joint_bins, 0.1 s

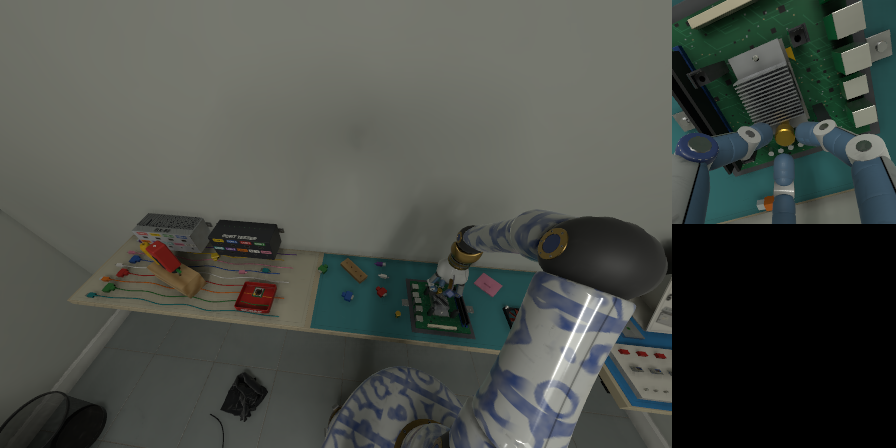R joints 7 35 13 107 -12 39 -44, 511 24 64, 0 0 -100, 54 84 0, 22, tips 0 -19 146, 17 10 147, -16 10 146. Torso joints 579. Base. Head 25 45. Camera 14 185 754, 64 30 -71, 42 -91 0

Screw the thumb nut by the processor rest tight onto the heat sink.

136 130 138 127 118 130 93 40 128 128 128 128 128 128 128 128 128 128 128 128 128 128 128
